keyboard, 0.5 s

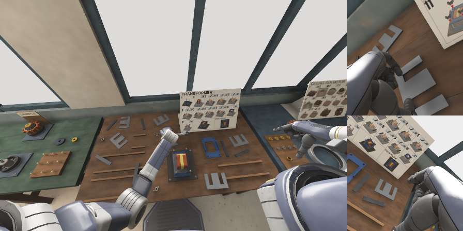R 453 421 223, 0 100 0, -18 0 98, 72, tips 15 -12 123, 15 105 124, 6 43 74, -10 40 66, -21 39 60. L -32 716 404, -1 100 0, 22 0 -98, 28, tips 16 -17 107, 16 -77 108, 7 -43 74, -10 -40 66, -21 -39 59. Base. Camera 1540, 0 76 65, 100 0 0

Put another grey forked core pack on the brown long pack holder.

R> x1 L> d9 f5 w4 q1 x1
